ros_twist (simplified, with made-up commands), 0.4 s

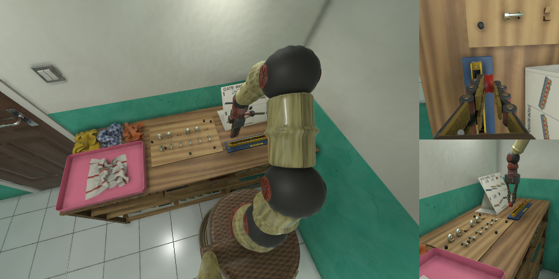R 529 -102 121, 1 1 -100, 100 0 1, 15. Base. Camera 44 173 931, 50 -13 -85, -25 -97 0

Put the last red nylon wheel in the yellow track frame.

twist: {linear: {x: -0.060, y: -0.136, z: -0.003}, angular: {x: 0.00, y: 0.00, z: 0.00}}
gripper: {position: 0.008}
cmd_vel: {linear: {x: 0.000, y: 0.000}, angular: {z: 0.000}}
